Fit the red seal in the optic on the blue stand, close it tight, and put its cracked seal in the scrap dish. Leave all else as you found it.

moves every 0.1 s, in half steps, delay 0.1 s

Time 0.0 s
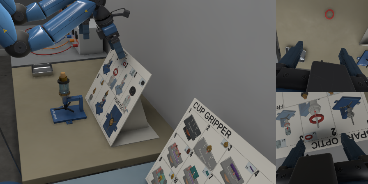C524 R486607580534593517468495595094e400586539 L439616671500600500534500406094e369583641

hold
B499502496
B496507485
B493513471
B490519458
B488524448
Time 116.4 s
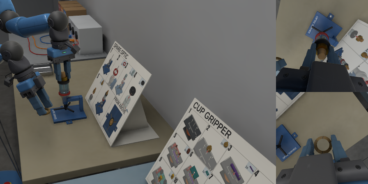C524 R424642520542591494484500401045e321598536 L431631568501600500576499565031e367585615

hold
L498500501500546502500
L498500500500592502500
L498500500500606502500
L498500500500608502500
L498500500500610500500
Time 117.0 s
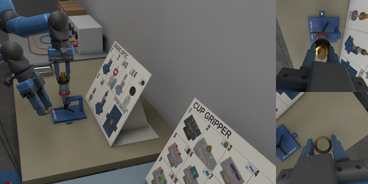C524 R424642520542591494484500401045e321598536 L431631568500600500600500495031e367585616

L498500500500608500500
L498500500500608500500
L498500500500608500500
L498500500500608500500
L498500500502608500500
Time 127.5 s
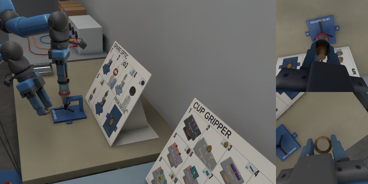C524 R424642520542591494484500401045e321598536 L430632568500600500504500600031e367585616

hold
hold
hold
hold
hold
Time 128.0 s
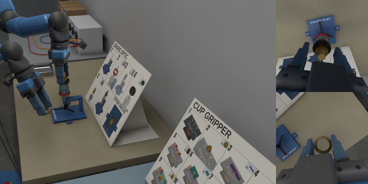C524 R424642520542591494484500401045e321598536 L430632568500600500505500600064e367585616

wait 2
R468500505 L500474500497500495500
R438500508 L502450499494500490500
R430498510 L503450497489500485500
R438498510 L500458498484500480500
R466498506 L493466502481500477500
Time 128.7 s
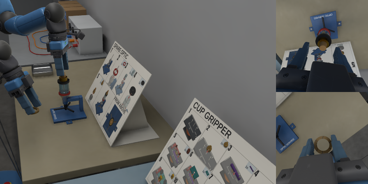C524 R410642522542591494484500401045e308599538 L431622567511599492505508600064e364588618

R491500502 L483474512481500475500
L458488529483500477500
L434502542484502480500
L432506541488502483500
L447504532491502487500
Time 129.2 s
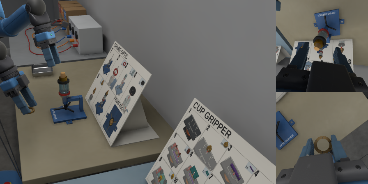C524 R409642522541591494484500401045e307599539 L419619575531592476509522597064e343597634

L471502518
L491502504
L502502499
hold
hold
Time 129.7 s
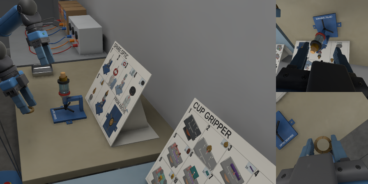C524 R409642522542591494484500401045e306599539 L415619578533591474510524597064e338598638

hold
R498496501 L496498501
R498496501 L496500501
hold
hold
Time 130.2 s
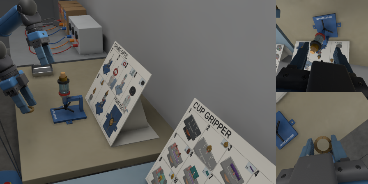C524 R409641522542591494484500401045e306599539 L415619578533591474510524597064e338598638

hold
B499502503
B494507511
B488515522
L496496507 B482522533
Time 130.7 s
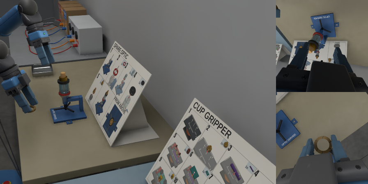C524 R410642529542591496488501401045e306599543 L414620584533591476506523597064e334598643

B477528543
B473532550
B471535554
B470535555
B471534553
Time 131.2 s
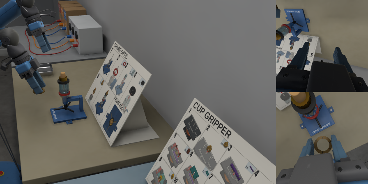C524 R408641572542591503507500400045e304599565 L401619628538591482488524596064e312598668

R499500497500500500500 B474531549
B478526543
B482521534
R503502495 B488515523
B495507511
